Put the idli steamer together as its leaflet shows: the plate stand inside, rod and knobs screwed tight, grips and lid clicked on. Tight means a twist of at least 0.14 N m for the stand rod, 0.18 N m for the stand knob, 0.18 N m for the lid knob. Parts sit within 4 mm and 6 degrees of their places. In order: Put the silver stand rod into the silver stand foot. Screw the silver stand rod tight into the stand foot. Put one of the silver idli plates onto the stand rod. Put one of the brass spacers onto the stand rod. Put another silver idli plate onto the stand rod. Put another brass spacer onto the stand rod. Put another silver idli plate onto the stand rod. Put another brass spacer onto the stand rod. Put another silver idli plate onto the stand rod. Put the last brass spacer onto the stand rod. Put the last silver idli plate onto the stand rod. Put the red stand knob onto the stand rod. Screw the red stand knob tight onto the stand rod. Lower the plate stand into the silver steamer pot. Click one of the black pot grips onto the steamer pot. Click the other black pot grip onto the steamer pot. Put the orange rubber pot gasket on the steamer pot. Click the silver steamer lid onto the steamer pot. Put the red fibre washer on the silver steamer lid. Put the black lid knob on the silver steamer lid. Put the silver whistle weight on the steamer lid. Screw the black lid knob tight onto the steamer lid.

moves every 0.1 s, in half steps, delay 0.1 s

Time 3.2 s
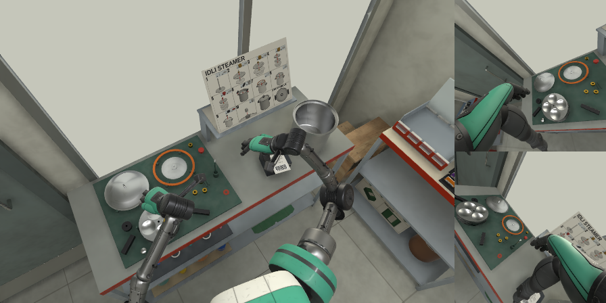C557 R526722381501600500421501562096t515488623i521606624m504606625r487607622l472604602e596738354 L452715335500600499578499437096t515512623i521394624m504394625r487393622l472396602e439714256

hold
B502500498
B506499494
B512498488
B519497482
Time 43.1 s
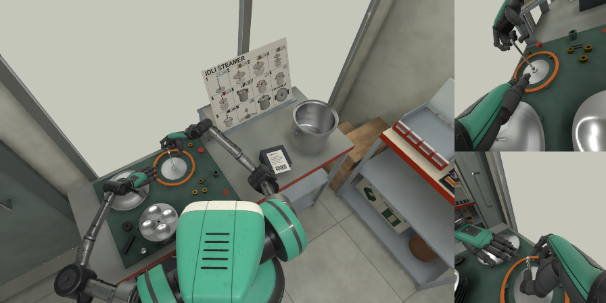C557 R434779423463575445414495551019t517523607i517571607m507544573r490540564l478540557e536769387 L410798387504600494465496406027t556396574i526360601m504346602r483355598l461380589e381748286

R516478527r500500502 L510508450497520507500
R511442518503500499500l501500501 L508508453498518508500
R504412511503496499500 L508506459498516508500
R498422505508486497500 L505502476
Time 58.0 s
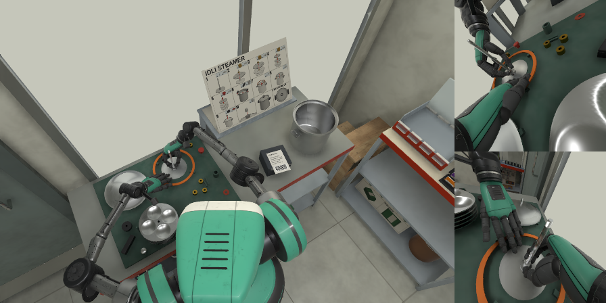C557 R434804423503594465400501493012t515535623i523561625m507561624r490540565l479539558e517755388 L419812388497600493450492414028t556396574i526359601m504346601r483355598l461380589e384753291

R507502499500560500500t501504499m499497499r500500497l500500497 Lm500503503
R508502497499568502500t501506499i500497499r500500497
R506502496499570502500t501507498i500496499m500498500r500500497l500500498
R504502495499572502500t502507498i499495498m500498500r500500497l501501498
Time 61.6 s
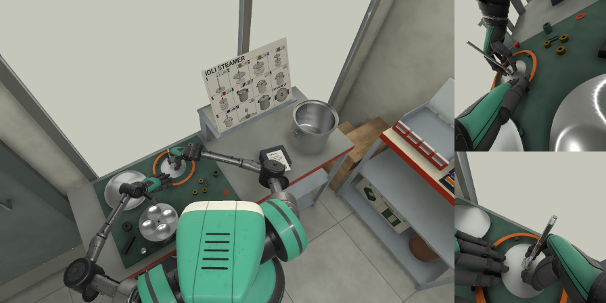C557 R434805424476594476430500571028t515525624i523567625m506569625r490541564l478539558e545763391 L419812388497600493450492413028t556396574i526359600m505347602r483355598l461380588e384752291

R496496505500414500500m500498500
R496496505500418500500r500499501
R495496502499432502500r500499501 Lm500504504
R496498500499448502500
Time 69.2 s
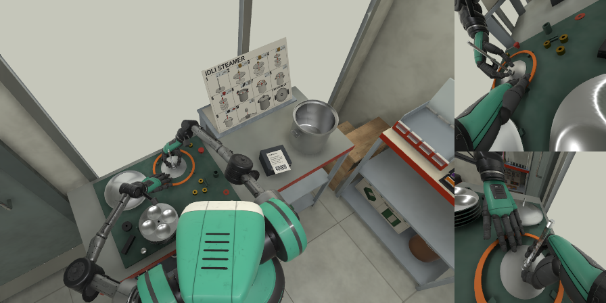C557 R434805424506593465401501486023t515528624i524566625m506565625r490540566l478539560e511749387 L419812388497600493450492414027t556396574i527360601m504347602r483355598l460379588e384753291

R501500503500502500500t500505500i500495500m500500501
Rt500504500m500501500
R502502501500504500500t500502499i499499499m500498499 Lm500503504
R500502500500510500500t501505498i499498499m500495498r500500498l501500499
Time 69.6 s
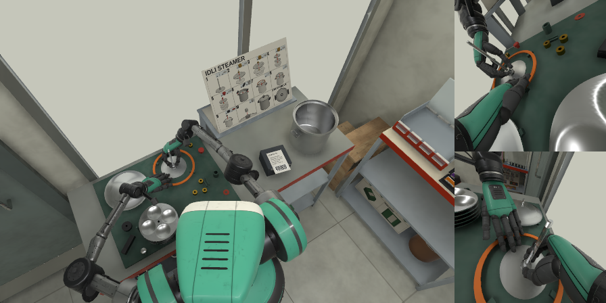C557 R434805425505594465401501487014t515534624i524562625m506564625r490540566l478539560e511749387 L419812388497600493450492414027t556396574i526360601m504347602r483355598l460379588e384753292

R502504501500520500500t501510497i499495499m500493498r500500497l501500497
R504504502500534500500t501511497i499494499m500493498e585528526 Lm500503503l500498497
R506504501500548500500i499494498r500500497l501500497
R508504497500560500500t501511496i499492497r500500497
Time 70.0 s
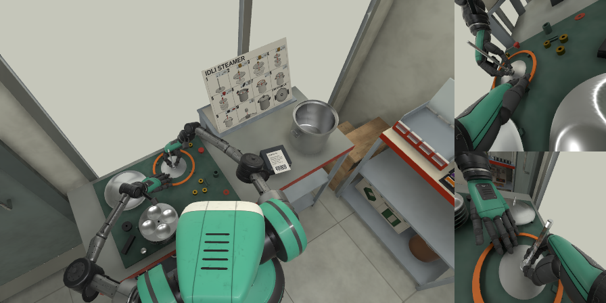C557 R434805425497594466401501511009t515536623i524561625m507559624r490540563l479539557e527754392 L419812388497600493450492414027t556396574i526360601m504347602r483355598l461380588e384753291

R508504497500568500500l501501498
R506506496499572502500m499496499r500500497l500500498
R506506496499572502500t503510497i498493498l500500498
R505506494497572501500
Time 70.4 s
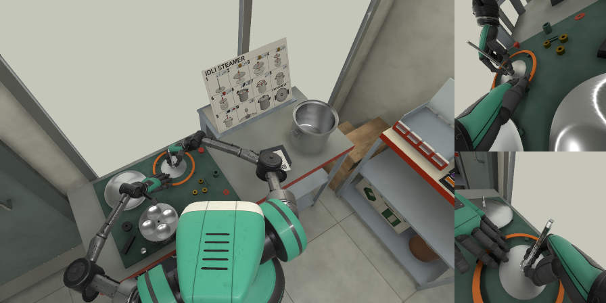C557 R435804424482594471415499553008t514537623i524560625m506559624r490540560l479539554e541756394 L419812388497600493450492414028t556396574i526360601m504347602r483355598l461380588e384753292

R504508495497572501500r500501497l500501498
R502508495500572500500
R501508494500572500500
R501508494500574500500
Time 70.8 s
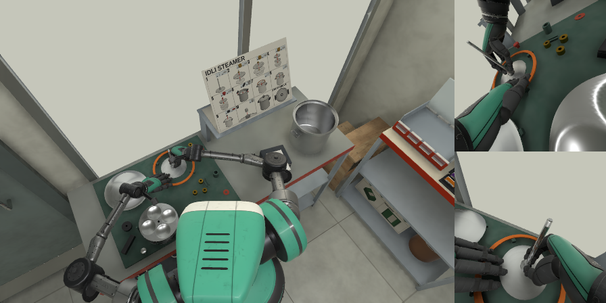C557 R435804424467593487459498591008t514536623i524560625m506559624r490541557l479540552e546757393 L419812388496600493450492414028t556396574i526360601m504347602r483355598l461380588e384753292

R500508496498574499500i498492497r500501499l500501499
R498506495498574499500e441516489
R497506497498574499500
R495506496499574497500t504511497m500497500r500502499l500501500
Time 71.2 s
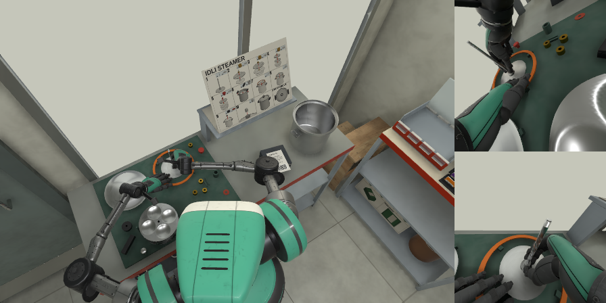C557 R434804423463593503504498600008t514536623i523560625m506559624r490542556l478541551e539760392 L419812388496600493450492414028t556396574i526360601m504347602r483355598l461380588e384753292

R495506496499574497500
R495506496499574497500e410504472 Lm500503504
R495506498498574499500t504513496i499493498
R494504499500574500500
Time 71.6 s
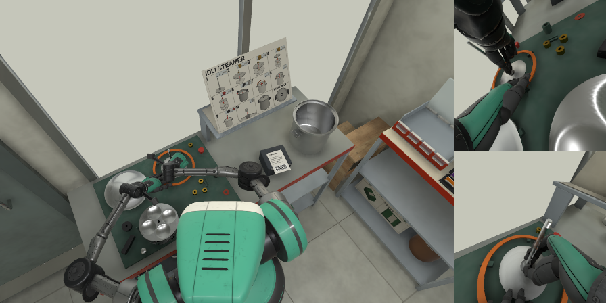C557 R434804423471593523560499580008t514535624i523560625m506558624r490543556l478542551e518762385 L419812388496600493450492414028t556396574i526360601m504346602r483355598l461380588e384753292

R493504501500574500500
R496504500499554497500
R498504499499526497500
hold
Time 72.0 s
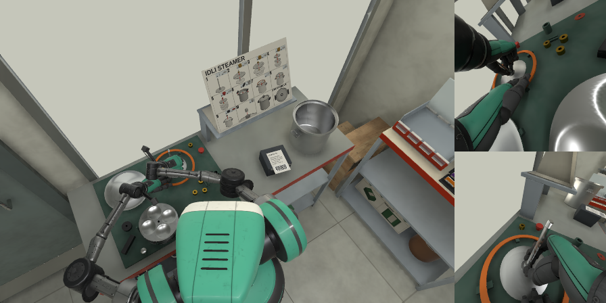C557 R433804423482593531585498553008t514536624i523559625m506559624r490543556l478542551e505760379 L419812388497600493450492414028t556396574i526359601m504346602r483355598l461380588e384753292

Rt506513496
Rt506512496i499495498
Rt502506498i500497499m500499499
Rt499500500i499500500m500501500
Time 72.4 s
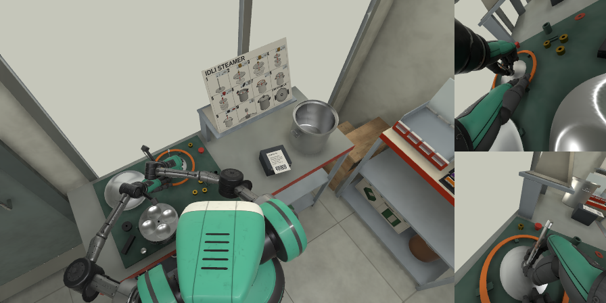C557 R433804423482593532585498552008t515535624i523559625m506559624r490543556l478542551e503760378 L419812388497600493450492414028t556396574i526359601m504346602r483355598l461380588e384753291

R500502504499472502500t499499500i500501500 Lm500503503
R503502508499432502500t500498500i500502500m500502501e589514550
R507504508498404499500t500498500i500502500m500503501 Lm500503502
R508504506498394499500t500497500i500503500m500505501e629500555
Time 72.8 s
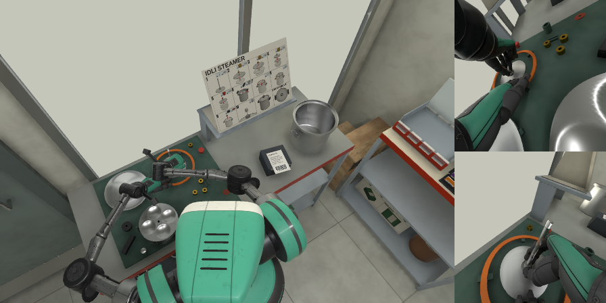C557 R433804424471593522557499582013t514532624i523561625m506559624r490543556l478542551e518762386 L419812388497600493450492414028t556396574i526359601m504347602r483355598l461380588e384752292

R506504505498392499500t500493500i500506500m500510501r500499502l500500502e628492543
R504504506500390500500t501494500m500512502r500498506l501498505e616484531 Lm501504504
R502500505500392500500m500507501r500498504l501497505 Lm501504504
R502498505500394500500m500501500r500498506l501498505
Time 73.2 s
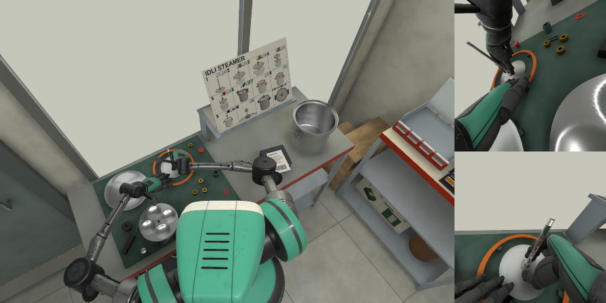C557 R434805424465594498492499600026t514526624i523567625m506569625r490542560l478540554e537761392 L419812388496600493450492414027t556396574i526359601m504347601r483355598l461380588e384753292

R499496506499402502500m500498500r500499505l500500503e542464515
R498496508499414502500l500500502
R498496508499424502500l500500502
R497496507500426500500r500500501
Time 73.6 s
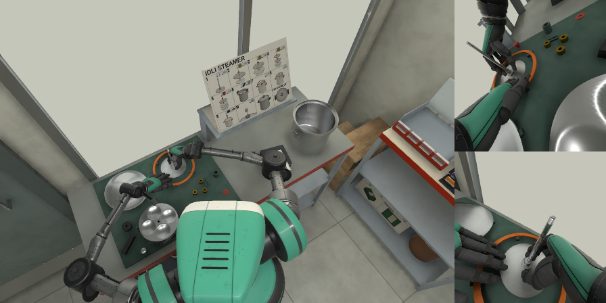C557 R435805424475594476431500572027t515526624i523567625m506568625r490540565l478539558e546754394 L419812388496600493450492414027t556396574i526359601m504347601r483355598l461380588e384753292

R495496506500426500500 Lm501503504
R494496504499426502500
R495498502499438502500
R497498501500456500500 Lm501503505
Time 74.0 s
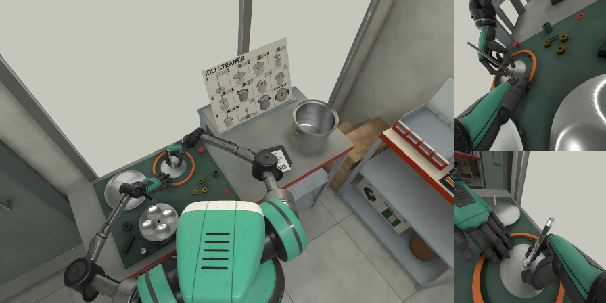C557 R434805424491594466404501527027t515526624i523567625m506568625r490540566l478539560e537755394 L419812388496600493450492414027t556396574i526359601m504347602r483355598l461380588e384753292

R499498502500468500500
R499498502500470500500 Lm500503504
R497500501500470500500 Lm500506506
R497500503500470500500 Lm500502502
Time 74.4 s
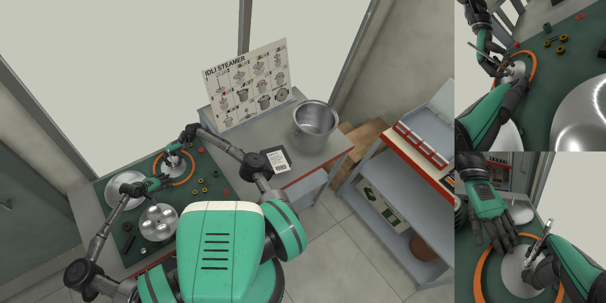C557 R434805424500593464400501502027t515526624i523567625m506568625r490540566l478539560e525753392 L419812388497600493450492414027t556396574i526359601m504347603r483355598l461380588e384753291

R497500503501472498500
R498498499501480498500
Lm500500499
hold
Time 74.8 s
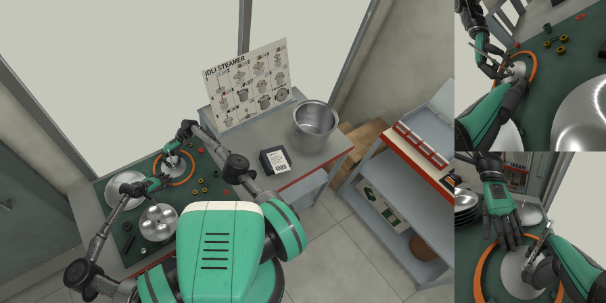C557 R434805424506593464401501485027t515526624i523567625m506568625r490540566l478539560e507746385 L419812388497600494450493414027t556396574i526359601m505348604r483355598l461380588e384753291

Lm500500499
R502500501 Lm500500499
Lm501500498
Rt500503500i500497500m500497500 Lm501500498
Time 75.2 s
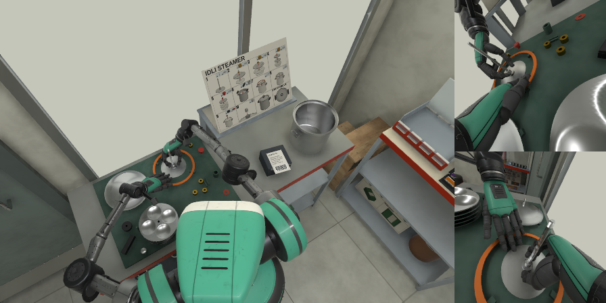C557 R434805424507593465401501485027t515526624i523567625m506568625r490540566l478539560e508747386 L419812388497600494450493414027t556396574i526359601m504348604r483355598l461380588e384753291

R498500504502502501500t500504500i500496500m500496500 Lm500500497
R496498505t500504500m500496500 Lm500499496
R498498504502502501500t500504500i500496500m500502500 Lm500502499
Rt500503500i500496500 Lm500500498
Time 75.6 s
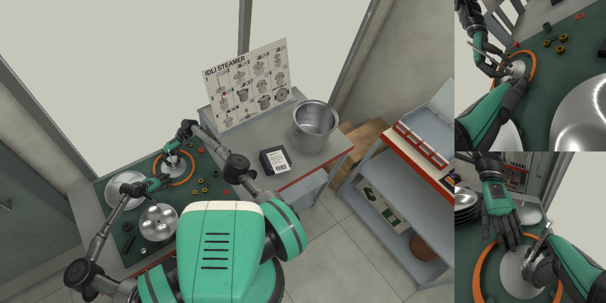C557 R434804425506594466401501486018t515530624i523563625m506565625r490540566l478539560e509747386 L419812388496600493450492414028t556396574i526359601m504346599r483355598l461379588e384753292

R502500501500502500500t500503500i500496500
R500500500499504502500t500503500i500501500
R502502501500512500500t500502499i500499499m500498499 Lm500501501
R503504499500522500500t501506498i499497499m500495499r500500498l501500498 Lm500501502
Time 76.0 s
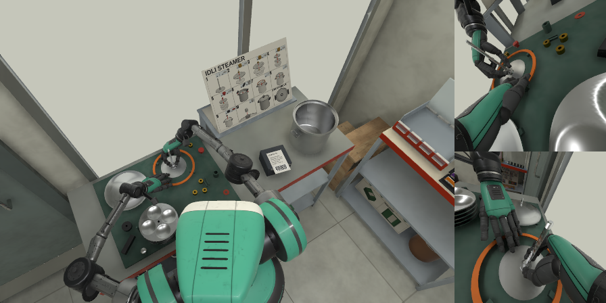C557 R434804425504594466401500489016t515533624i524562625m506568625r490540566l478539560e511748387 L419812388496600492450491414028t556396574i526359601m505346598r483355598l461379588e384753292

R505504498499538502500t501507498i499495499m500495499r500500497e596526531 Lm500501503
R507502499499552502500l501500497
R508502497499562502500t501507498i500495498m500498499r500500497 Lm500501503
R506504496499568502500t501507498i499493498m500497499r500500497l500500498 Lm500502503
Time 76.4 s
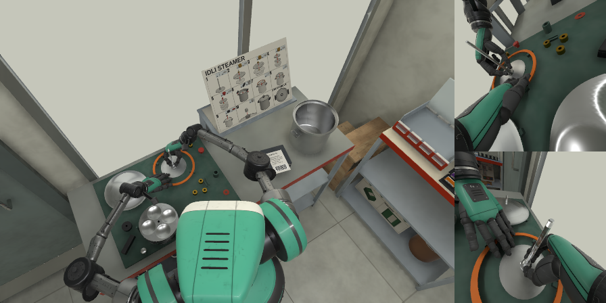C557 R434805425494594466402500519011t515536623i523561625m506563624r490540563l479539557e529753393 L419812388496600492450491414028t556396574i526359601m504346599r483355598l461379588e384752292

R505504494499570502500t502508498i499493498l500500498
R505504494497570501500i498493498r500500497l500500498 Lm500502503
R503506493497570501500t503509497i499492497m500496499l500501498 Lm500502503
R502506492498572499500r499501497l500501498
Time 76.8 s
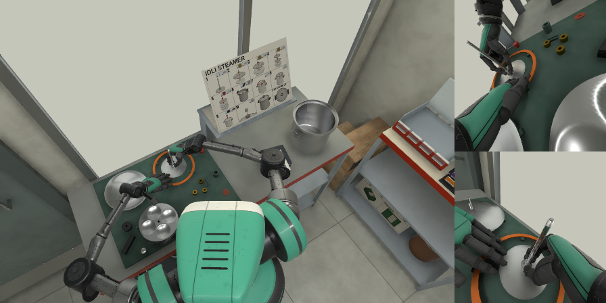C557 R434805424475594476428499570010t514537623i524560625m506563623r491540559l479540554e546752395 L419812388496600493450492414028t556396574i526359600m504346601r483355598l461379588e384753292

R502506492498572499500t503509497l500501498 Lm500502503
R501506494500574500500i498492498l500501498 Lm500502503
R498506495500574500500 Lm500503503
R498504495498574499500t504509497m499498500r500501499l500501499
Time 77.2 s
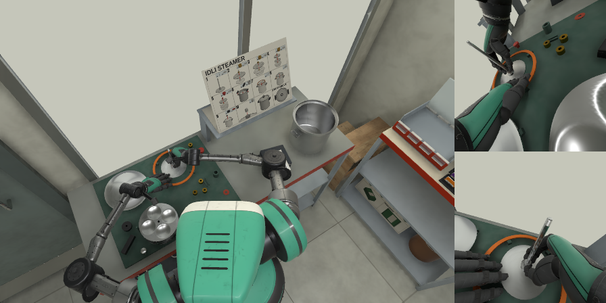C557 R434804424465593490468498595008t514537623i524560625m506561623r490541557l478541552e546753395 L419812388496600493450492414028t556396574i526359600m504346601r483355598l461379588e384753292

R497504497499574497500e436514491 Lm500502502
R495504496499574497500 Lm500502503
R495504496499574497500t505510497i498491497m500499501r500502499
R495504496499574497500
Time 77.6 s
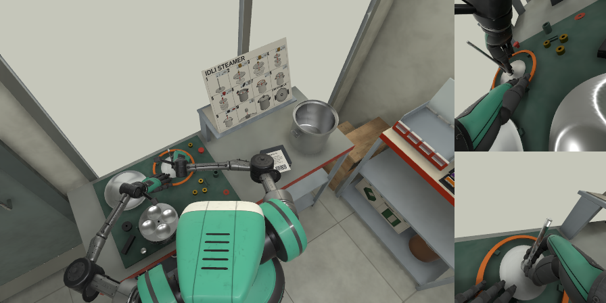C557 R434804424465593511527498596008t514537623i524560625m506561623r490542556l478542551e531758392 L419812388496600493450492414028t556396574i526359600m504346601r483355598l461379588e384753292

R495504498499574497500e409504469 Lm500501502
R493504497498574499500
R492502498498574499500 Lm501502503
R492502498498570499500 Lm501502502
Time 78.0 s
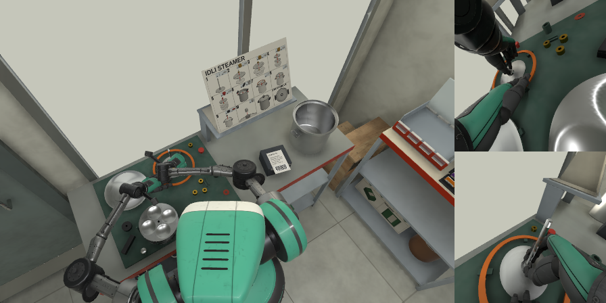C557 R433804424475593527572499569010t513536623i524558625m506563624r490543556l478542551e512759384 L419812388496600493450492414028t556396574i526359600m504346602r483355598l461379588e384753291

R496502498499548497500i499494498m500494499 Lm501503502
R498502499499522497500 Lm501502502
R500502500498506499500 Lm501503503
Rt506512497m499493497
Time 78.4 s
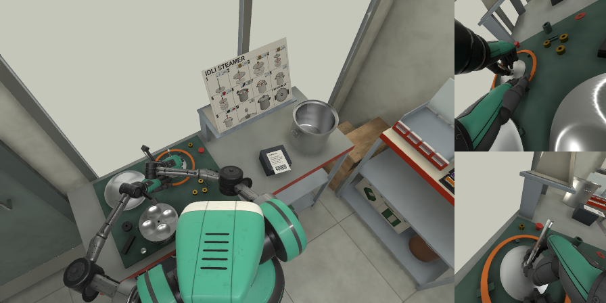C557 R433804424482593532585498552010t514536623i524558625m507564625r490543556l478542551e503757379 L419812388496600493450492414028t556396574i526359600m504346601r483355598l461379588e384753292

Rt505510497i499495498m499494497
R498500499t502504499i499498499m500497499
R500500500500496500500t499500500i500501500m501500500 Lm500504503
R501500503500466500500t499499500i500501500m500501500 Lm500504504
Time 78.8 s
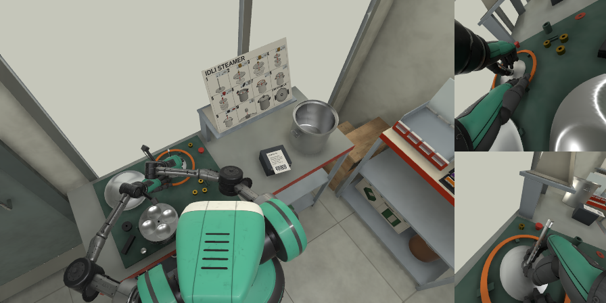C557 R433804424482593532585498552012t514535624i524559625m506564625r490543556l478542551e503757379 L419812388496600493450492414028t556396574i526359600m504346601r483355598l461379588e384753292

R506500507498428499500t500498500i500501500m500502500e592506553
R507502508497404501500t500498500i500502500m500503500e621500562 Lm500504504
R508502506499396502500t500495500i500505500m500505500e627494554 Lm500504505
R507502503500394500500t501494500i500507500m500503500r500499502l500500503e622490540 Lm500504505
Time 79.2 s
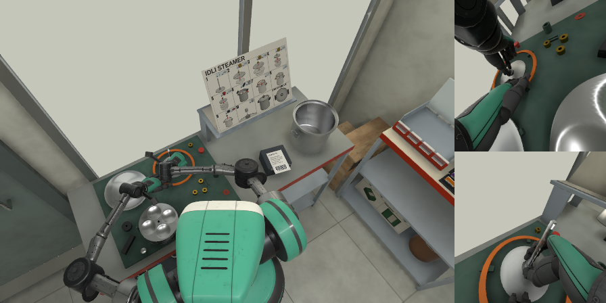C557 R433805424467593515538499593019t514531624i524562625m507568625r490543556l478542551e526758390 L419812388496600493450492414028t556396574i526359600m504347601r483355598l460379587e384753292

R504498506500392500500t501493500m499500500r500498506l501498505e610482528 Ll500500499
R502498505498392499500t501496500m500499500r500498504l500499503 Lm501503504
R501498507497392501500m500499500r500498506l501498504e567468513
R499498506499402502500r500499505l501499504 Ll499497496
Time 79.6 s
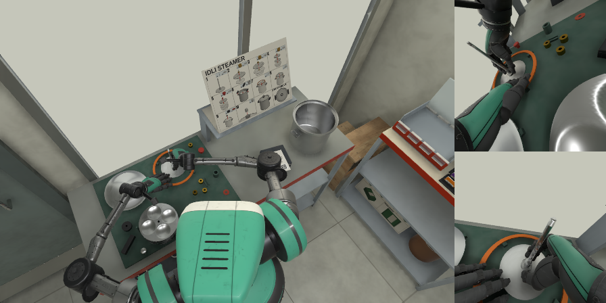C557 R434805424467594490470500595027t515525624i524567625m506568625r490541561l478540555e542755394 L419812388497600493450492414028t556396574i526359600m504347602r483355598l461380589e384753291

R498496508501418503500l501499503e512474508
R497496507499428502500r500500502l500500502e491486505 Lm501503503
R494496508499430502500t500501500r500500501 Lm501503503
R494496508500428500500
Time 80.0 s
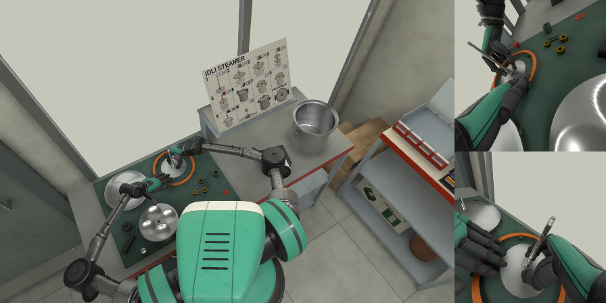C557 R434805424479594473421500561028t515525624i524568625m506568625r490540565l479539559e545750396 L419812388497600493450492414028t556396574i526359600m505347602r483355598l460380588e384753291

R496498505500428500500 Lm500503503
R496498500499442502500
R496498498499460502500
R499498502502472501500
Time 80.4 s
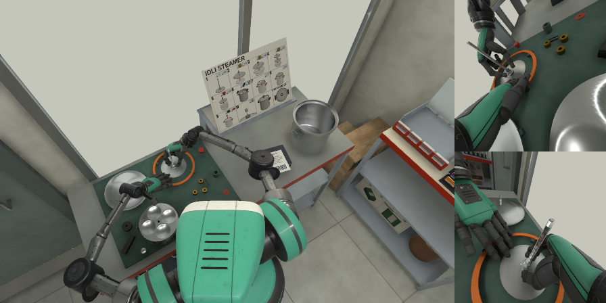C557 R434805425494594465402500517027t515526624i524568625m506568625r490540566l478539559e531753393 L419812388497600493450492414028t556396574i526359600m505347602r483355598l460379588e384753291

R499498502502476501500
R499500502501476498500
R497500501501476498500
R497498501500476500500
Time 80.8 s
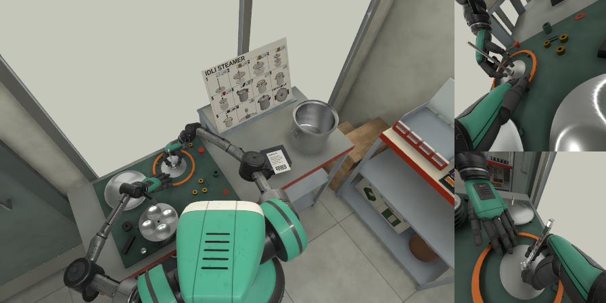C557 R434805425500594465400500501027t515526624i524568625m506568625r490540566l478539559e524752392 L419812388496600493450492414028t556396574i526359600m504347602r483355598l460379588e384753291

R497498503500476500500
R497498501501480498500
R499498497501488498500
hold
